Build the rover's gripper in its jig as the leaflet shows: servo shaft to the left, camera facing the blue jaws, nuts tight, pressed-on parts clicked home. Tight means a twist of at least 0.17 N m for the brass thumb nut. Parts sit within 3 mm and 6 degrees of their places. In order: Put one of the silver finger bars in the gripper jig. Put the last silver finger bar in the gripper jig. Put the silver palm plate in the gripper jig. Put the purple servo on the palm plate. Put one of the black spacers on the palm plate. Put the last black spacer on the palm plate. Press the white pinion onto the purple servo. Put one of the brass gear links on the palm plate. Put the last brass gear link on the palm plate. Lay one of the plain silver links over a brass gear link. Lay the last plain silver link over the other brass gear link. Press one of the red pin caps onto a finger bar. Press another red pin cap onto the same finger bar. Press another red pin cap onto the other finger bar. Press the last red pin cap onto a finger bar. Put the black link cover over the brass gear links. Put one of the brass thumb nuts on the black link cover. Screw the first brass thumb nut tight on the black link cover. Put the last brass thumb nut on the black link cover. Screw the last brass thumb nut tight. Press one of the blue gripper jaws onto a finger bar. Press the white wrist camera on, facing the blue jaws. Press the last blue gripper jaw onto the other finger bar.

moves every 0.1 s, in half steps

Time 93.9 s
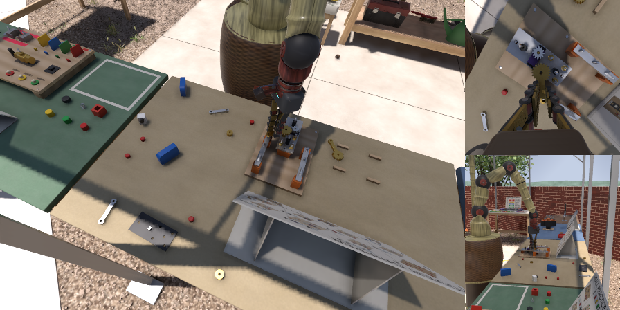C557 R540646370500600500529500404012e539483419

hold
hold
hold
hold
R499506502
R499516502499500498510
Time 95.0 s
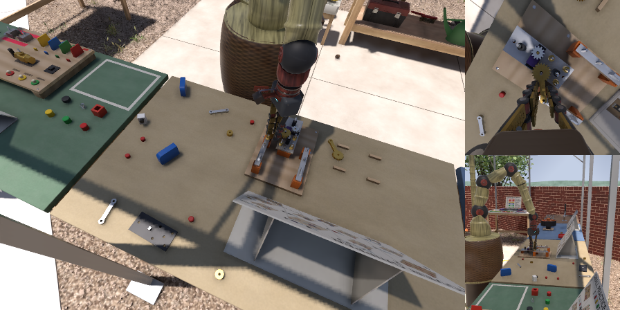C557 R540649370500600500529500404017e538486417

hold
hold
R497470503
R499444502
R510436499
R528454502500502500540
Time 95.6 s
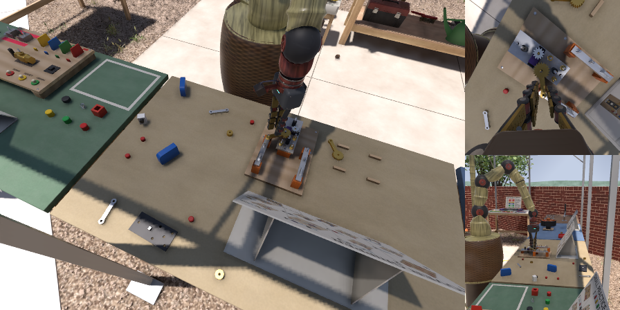C557 R541641370501600499529499404017e539481423

R563474500502504499540
R596486498502504499540
R625496497500506500540
R638502500500508500540
R640518501499510498540
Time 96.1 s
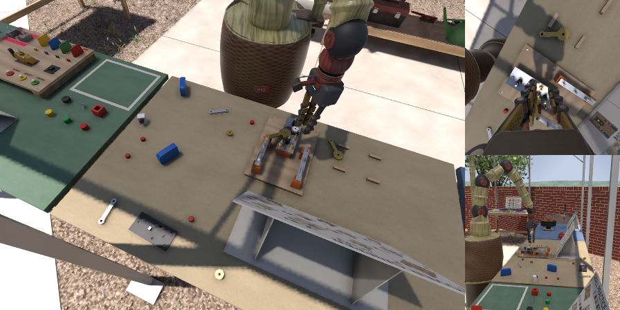C557 R566638369499600500524500403028e551480424

R637534502499510498540
R631548504501508496540
R623552504501506496540
R595550504499504496540
R564540504499502496540
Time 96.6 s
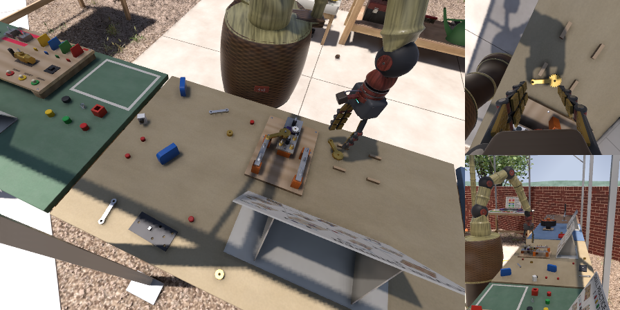C557 R595648370499600500518501402067e571491418

R530522503499500496540
R509506501499500498536
R499496502499500498500
hold
hold
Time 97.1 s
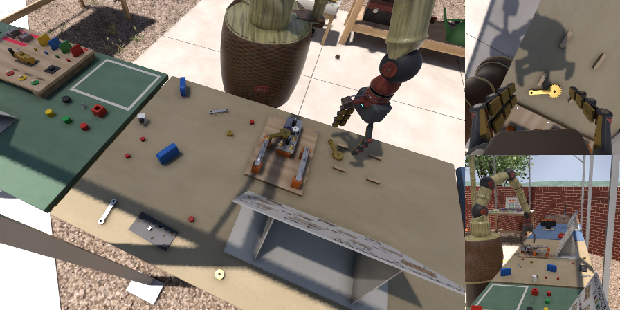C557 R601653370500600500518500402115e574493417

R481522493500498500487
R465544488500496500500
R465554490
R482544495499498498500
R494524502
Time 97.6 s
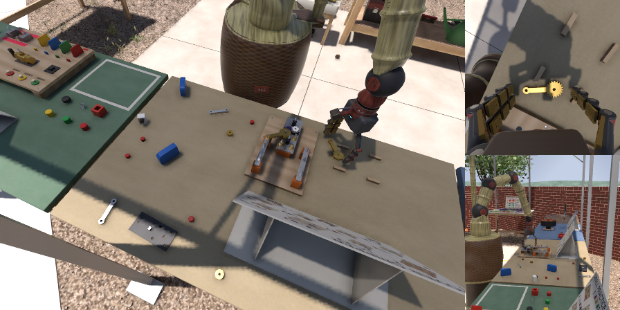C557 R596662368500600501520501402113e573500410

hold
hold
R497496503498500501472
hold
R498498501500500500500
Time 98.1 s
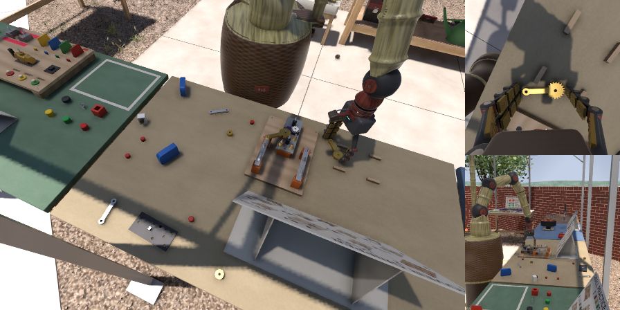C557 R596664368500600500520500402093e573501410

hold
hold
hold
hold
hold
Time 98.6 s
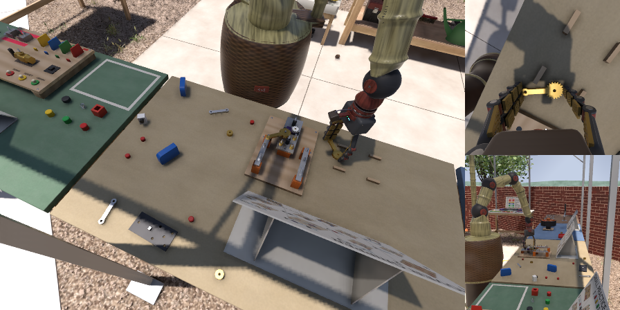C557 R596664368500600500520500402085e573501410

hold
hold
R497484503500506500500
R495472504500514500500
R490474503500530500500
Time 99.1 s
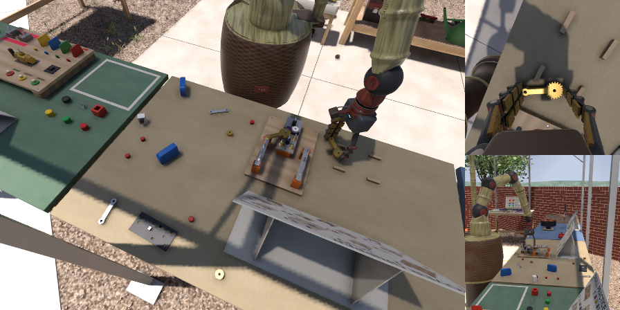C557 R596661368500600500513500401085e573499411

R487486504500542500500
R485496505500550500500
R485496505500552500500
R483496505500552500500
R485496505500550500500
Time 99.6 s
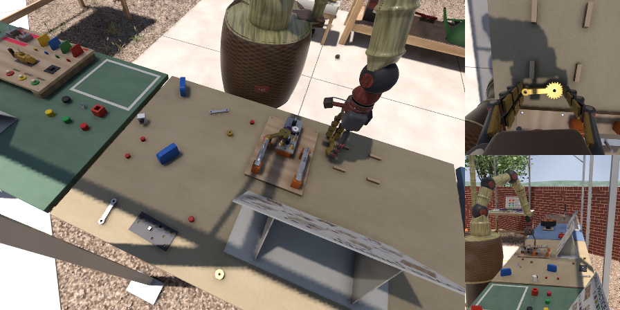C557 R592660369500600500469500405085e571497412

R485496505500548500500
R487500506500542500500
R490510503500528500500
R495520504500516500513
R496516501
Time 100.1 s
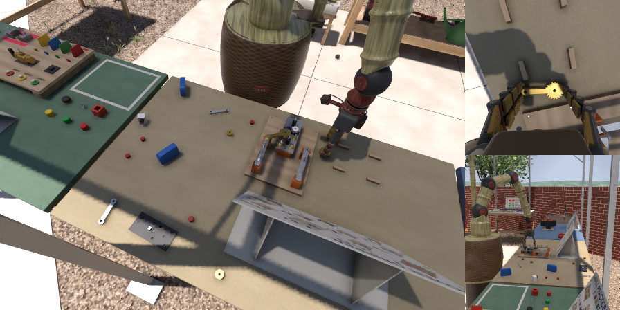C557 R590663369500600500444500417085e570499410

hold
hold
R497496505
hold
hold
hold
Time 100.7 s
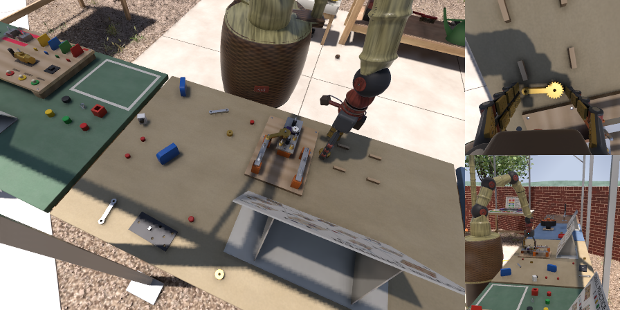C557 R590664369500600500445500417098e570499410

R499468502
R499442502
R498434501499492498500
R497452503500482500460
R498468501500462500460
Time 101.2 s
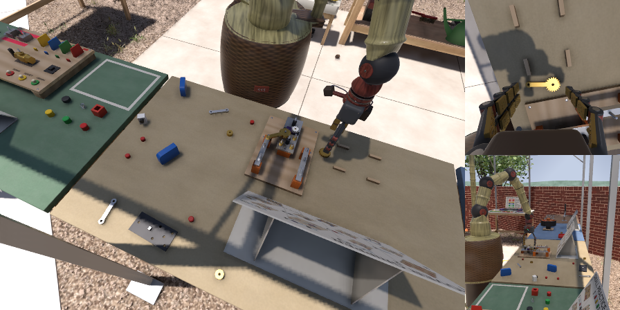C557 R590653370500600500450500414098e567492415

R502478499500440500460
R502486506500418500500
R503486510500406500500
R511480522500404500460
R518476530498406501460
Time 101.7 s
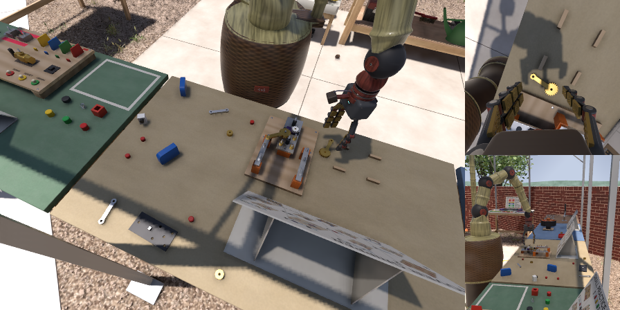C557 R591649371500600500517500401081e567489418

R518478532498406501460
R515484527500406500468
R507494515500420500500
R502506506500438500500
R496522501500462500500
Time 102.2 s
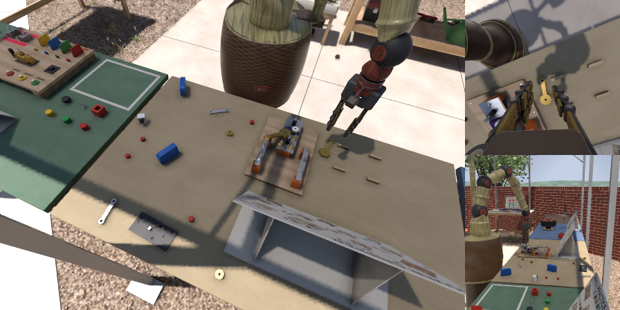C557 R595647376500600500576500435041e568487422

R498532501
R497524503500496500500
hold
hold
hold
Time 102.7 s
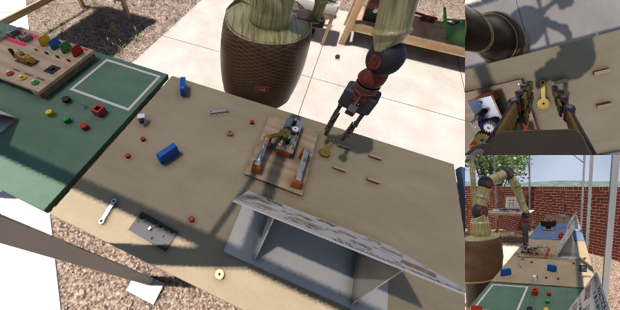C557 R594652376500600500584500445040e570490420

R490522488500500500486
R484546476
R485556479
R491542492
R494522502
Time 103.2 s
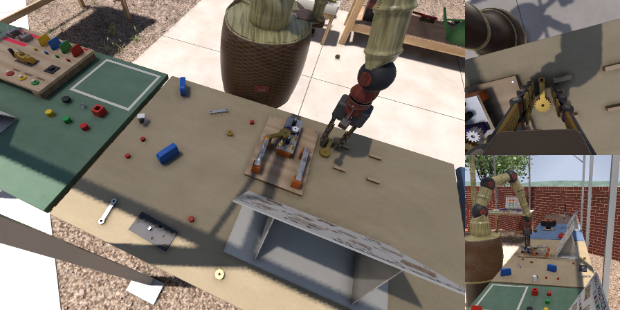C557 R592662372500600501584501445033e571498412

hold
hold
R499496502500500500474
hold
hold
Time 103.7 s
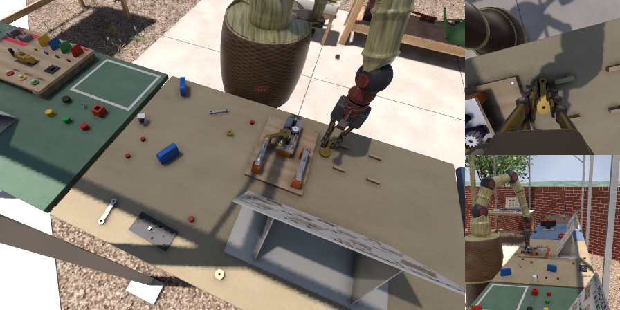C557 R592663372500600500584500445020e571499412

hold
hold
hold
hold
hold
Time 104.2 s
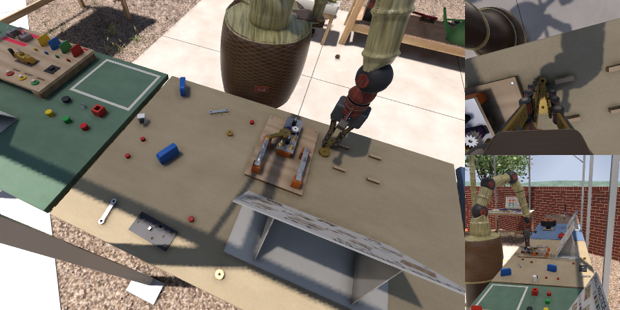C557 R592663372500600500584501445012e571499412

hold
hold
R498468501
R498442501499502498500
R496432499499512498500
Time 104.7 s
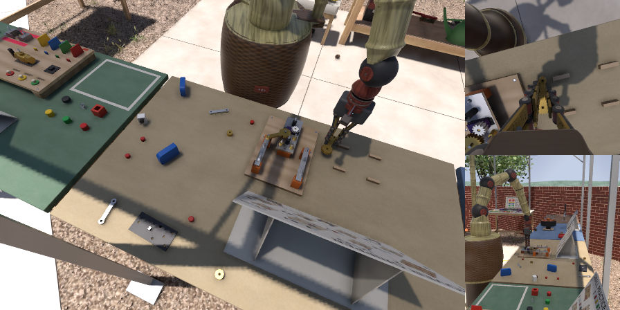C557 R592658372500600500583500445012e570495415

R490446503500524500500
R484452496501548502500
R476452491500570500500
R467452487500588500500
R456454486500598500500
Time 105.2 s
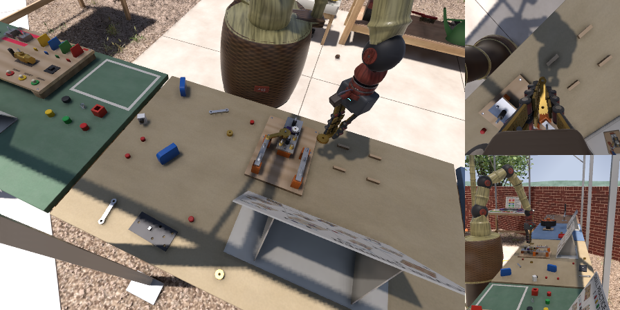C557 R587644370500600500541500409012e564487420

R442458482502602499500
R427464474500602500500
R411474469501602502500
R404482467501602502500
R423488473500600500500
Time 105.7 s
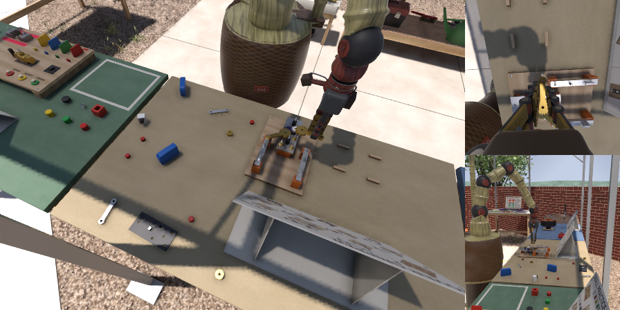C557 R567638362501600500453501412012e552483421

R451492484501596502500
R479498494499580502500
R494504500499562502500
R499512502500536500500
R499518502500516500500
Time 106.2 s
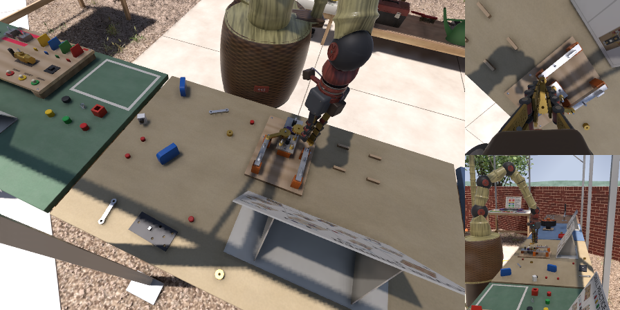C557 R563640361500600500414500449012e550483419

R497516503
R497510503500502500500
R499502502
R499500502
R499500502
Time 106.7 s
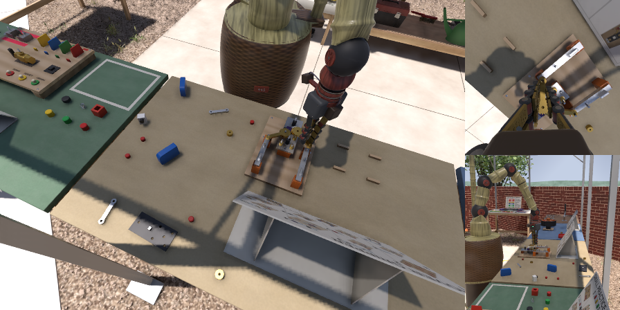C557 R563642361500600500413500450012e550485417

hold
hold
hold
R498498501
R498502501
R497506503
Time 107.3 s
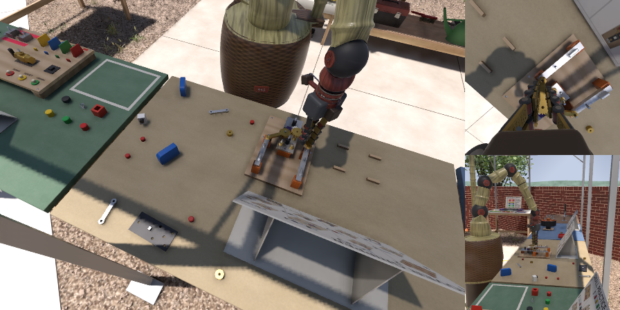C557 R563643361500600500413500450012e550486417

R497506503
R499508502
R499510502
R499508502
hold
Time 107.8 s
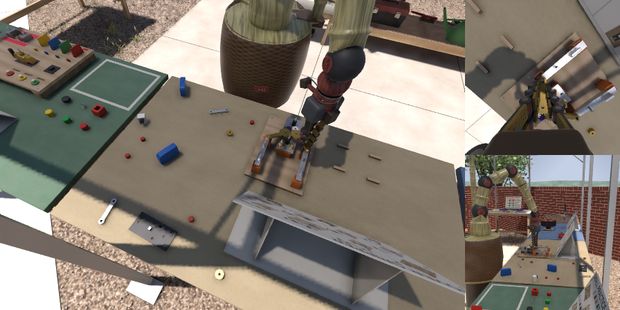C557 R563646361500600500413500450012e551488415

hold
hold
R499504502
R499514502500500500510
R499512502500500500505
hold
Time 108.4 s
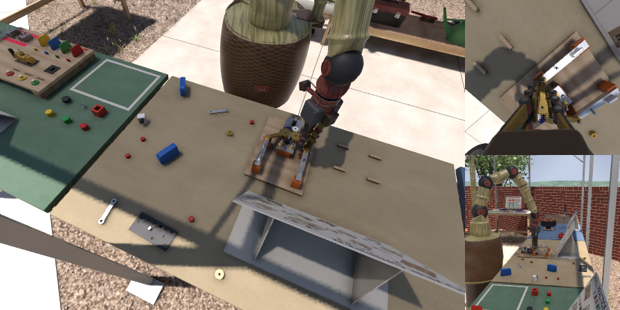C557 R563648361500600500413500450013e551489413

hold
R497498503
hold
hold
hold
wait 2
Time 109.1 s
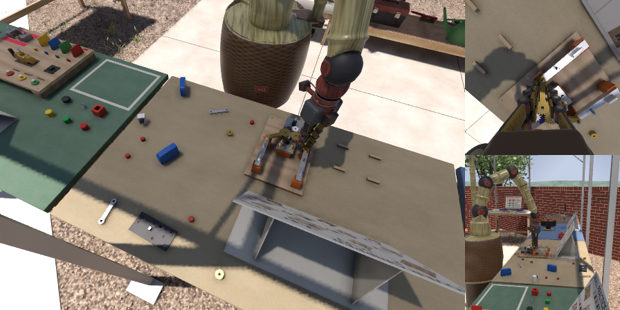C557 R563649361500600500413500450017e551489413

R499470502
R497444503
R490438507500506500500
R478456517500516500523
R451474532500536500500
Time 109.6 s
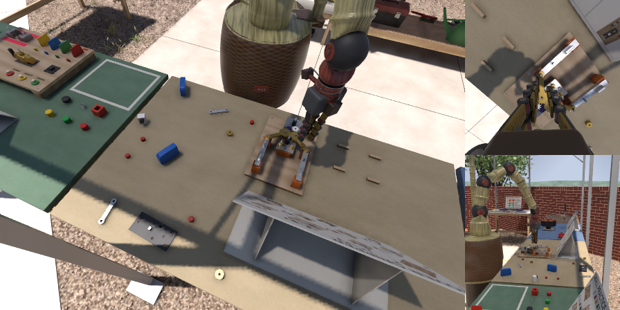C557 R561639362500600500411500454017e549483420

R422484547500554500500
R397494567500572500500
R385500575500580500500
R382508578500584500500
R382512578500584500500
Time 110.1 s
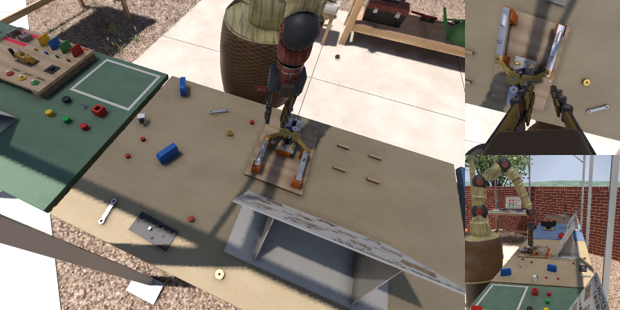C557 R536638377501600499401501514039e536478429

R382514578502582501500
R382518578502582501500
R381522576501584504500
R382528578501586504500
R387532576501584502500
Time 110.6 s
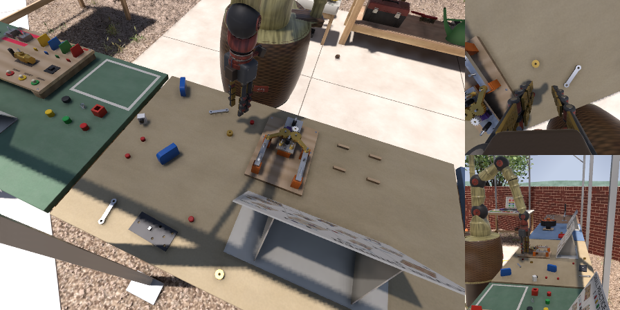C557 R507644396501600499436501577040e520478435

R394534570501578502500
R416534555503562503500
R443530538503544503500
R472520519501524504500
R490506509
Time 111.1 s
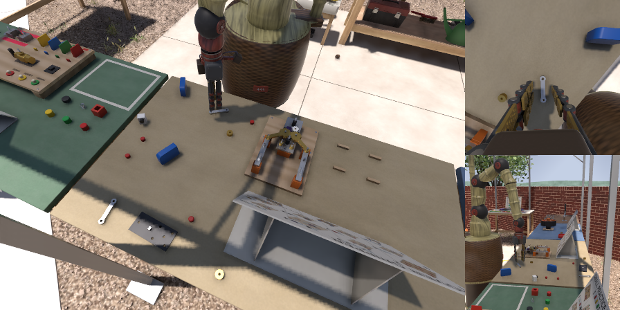C557 R488652408501600500480501598040e506483435

hold
hold
hold
hold
R502498499
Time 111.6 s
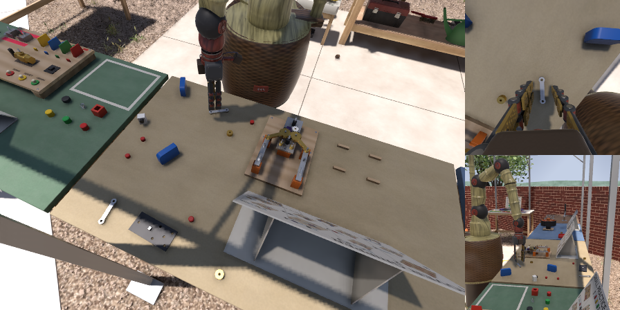C557 R488652409500600500480500598040e507483435

hold
hold
hold
R518522503500500500486
R531546507
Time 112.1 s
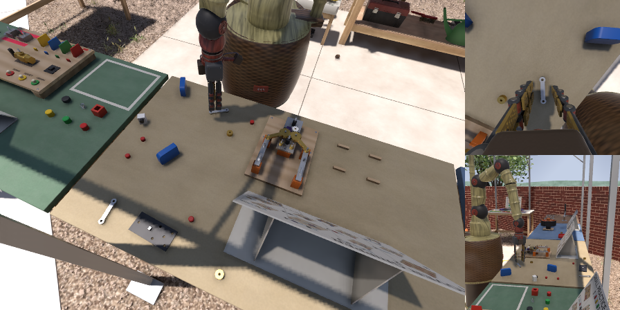C557 R489653408500600500480500598040e507484434

R528554508
R511542503
R503522503
Re488508474
R501496502
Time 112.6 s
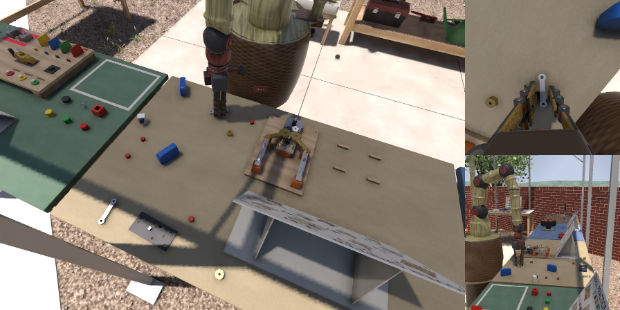C557 R493663409500600500480500598026e504491427

R502498501500500500474
hold
hold
hold
hold
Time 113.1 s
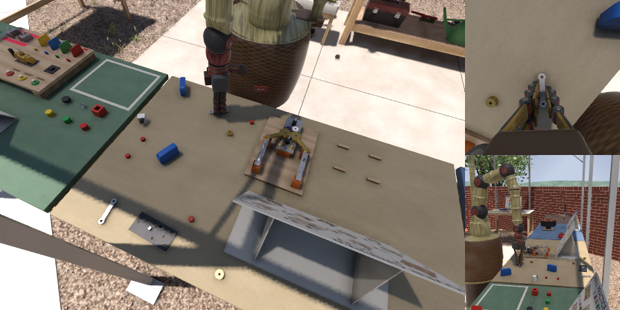C557 R493663409500600500480500598012e504491426

hold
hold
hold
hold
hold
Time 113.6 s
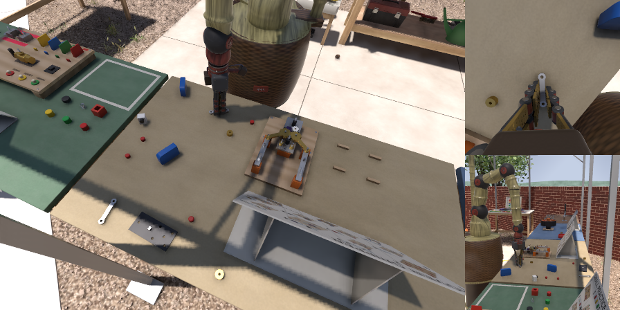C557 R493663409500600500480500598011e504491426

R501470502
R501446502
R505440496
R516454491
R534464467500498500500
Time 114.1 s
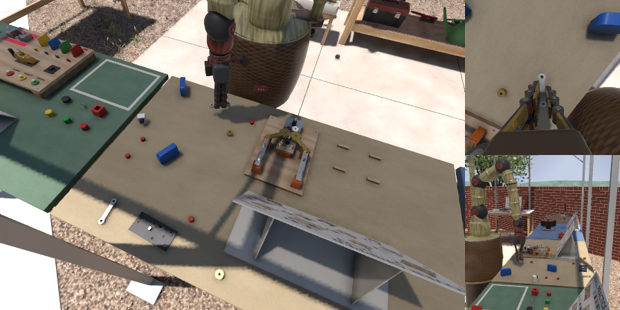C557 R495652407499600500480500598011e509483432

R555468446500496500500
R576470427499496498500
R588468417499494498500
R588470417499490498500
R584472420499488496500
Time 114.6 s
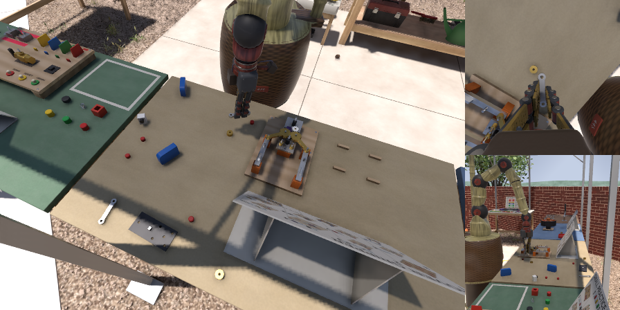C557 R514645388498600501474499596011e523480429

R582472419499490496500
R582472412499492496500
R581474410
R576476414
R562484431499498498500
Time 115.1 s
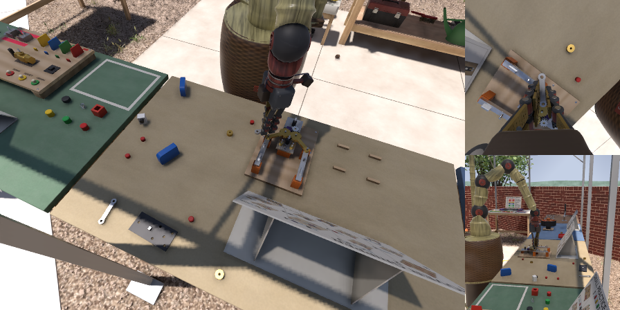C557 R534639366499600501469499595011e535481422

R545494449
R523506474
R508512491
R498512501
R497508503
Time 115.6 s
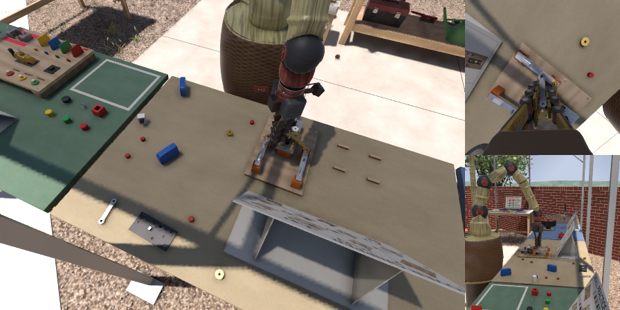C557 R539642361499600500468499595011e538484417

R499504502
R498502501
hold
hold
hold
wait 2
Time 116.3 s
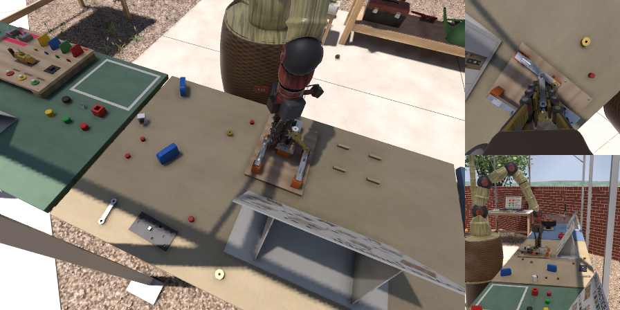C557 R539643361499600500468500595011e538484416

R497496505
hold
hold
hold
R498500501
R501504502500502500500
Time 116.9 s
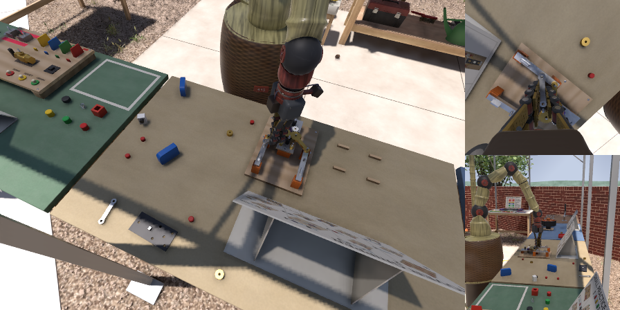C557 R538643361499600500468499595011e538484417

R501506502
R499506502
R497508503
R497510503
R499508502
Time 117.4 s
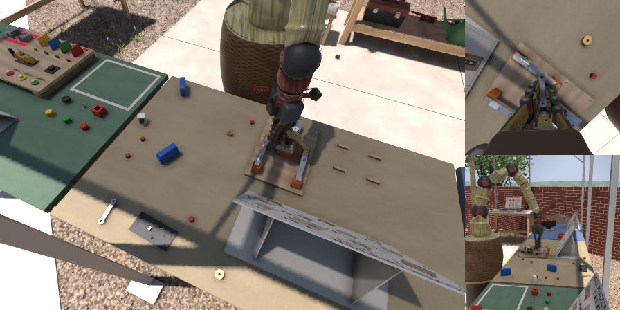C557 R539646361499600500469499595011e538486415

R499502502
hold
hold
R499506502
R499514502499500498510
R499512502499500498505
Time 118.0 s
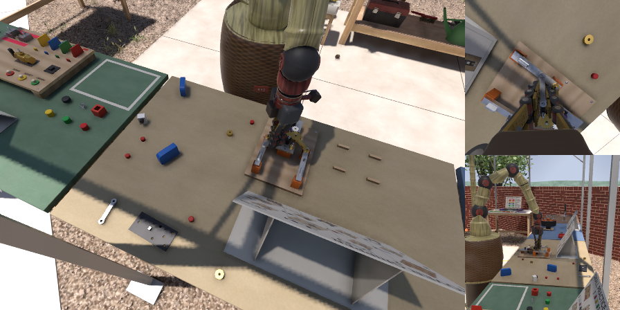C557 R539648361500600501469499595011e538487413

hold
hold
R499498502
hold
hold
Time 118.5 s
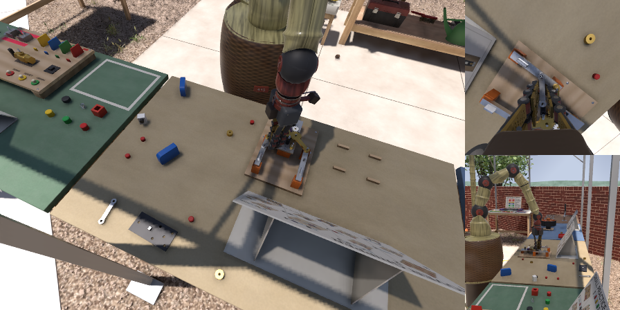C557 R539649361500600500469500595016e538488413

hold
R498468501
R496442501
R486440496498498501500
R470464492500494500524
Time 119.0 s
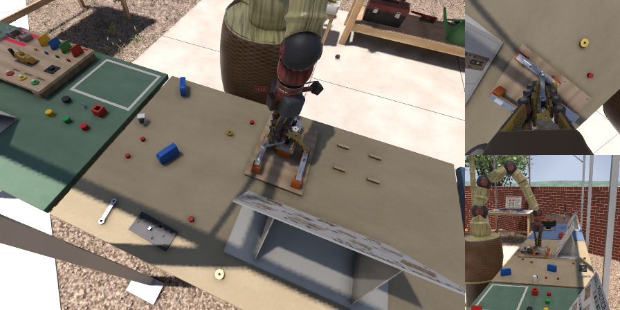C557 R538641361500600500469500595016e537483418

R442486474502486499500
R411498456502480499500
R387506447501474502500
R376508444499472502500
R372510443499470502500
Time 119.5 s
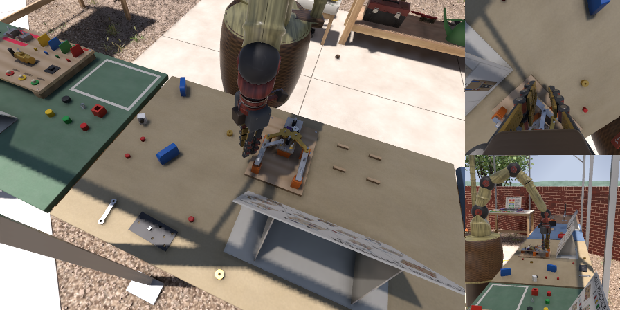C557 R513641348500600500450500587030e526487412

R372510443498470501500
R371512441499470502500
R371512441499470502500
R374512442499470502500
R377510446499468502500
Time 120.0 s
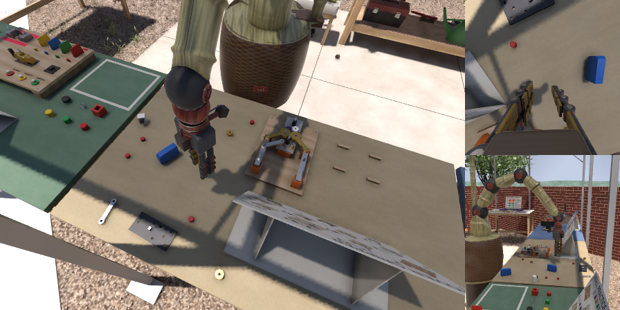C557 R483644334501600500431500572040e508499402

R375508448499468502500
R373506447499470502500
R370508445499472502500
R372508445499472502500
R373508447499472502500
